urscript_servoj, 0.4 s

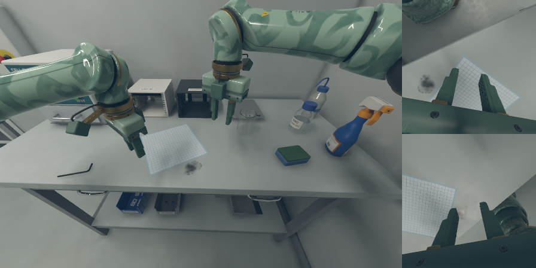R joints 127 14 -100 79 -102 113 -122, 525 -49 1081, 0 -1 -100, -54 -84 1, 36. L joints 111 47 -83 115 145 -124 75, 445 196 1022, 0 0 -100, 60 80 0, 34. Torso joints 259. Camera 185 3 1303, 76 2 -64, 3 -100 0
servoj([2.2149, 0.2457, -1.7418, 1.3710, -1.7881, 1.9797, -2.1293]) # right
rq_move(172) # right
servoj([1.9288, 0.8233, -1.4570, 2.0122, 2.5271, -2.1557, 1.3139]) # left
rq_move(177) # left
set_torso([0.259])

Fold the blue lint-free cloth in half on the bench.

servoj([2.0465, 0.1361, -1.7427, 1.3003, -1.8598, 1.8496, -1.7276]) # right
rq_move(182) # right
servoj([1.6953, 0.7887, -1.3853, 2.0704, 2.3179, -2.1167, 1.0438]) # left
rq_move(183) # left
set_torso([0.257])
